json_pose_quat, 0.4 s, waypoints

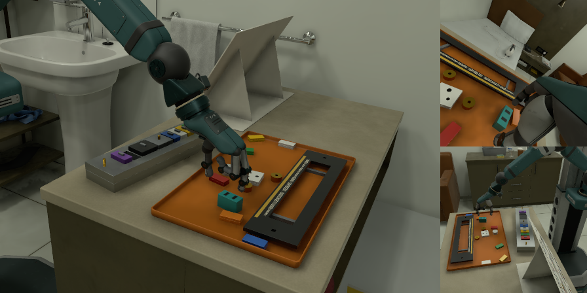R 114 -685 65, 13 0 -99, -13 -99 -2, 40, tips 15 9 125, 15 85 126, 6 44 74. Base. Camera -537 -1017 475, 80 43 -43, 50 -87 6
{"arm": {"position": [0.114, -0.685, 0.065], "rotation": [0.005, -0.996, 0.067, -0.067], "gripper": 0.040, "thumb": [0.015, 0.009, 0.125], "index": [0.015, 0.085, 0.126], "middle": [0.006, 0.044, 0.074]}, "base": [0.000, 0.000, 0.000]}

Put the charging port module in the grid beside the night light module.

{"arm": {"position": [0.115, -0.702, 0.060], "rotation": [0.002, -0.995, 0.067, -0.068], "thumb": [0.015, 0.008, 0.125], "middle": [0.006, 0.044, 0.073]}}
